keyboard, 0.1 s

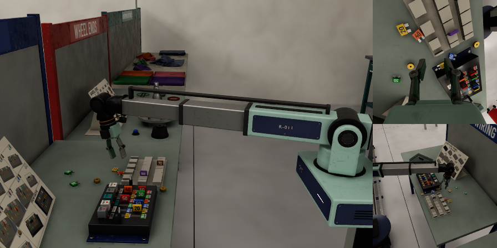R -271 605 1367, 24 97 -1, 88 -22 -41, 43. Base. Camera 1578, 1 32 95, 100 -2 0

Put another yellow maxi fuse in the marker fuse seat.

> a7 f7 w15 i3 e11 l2
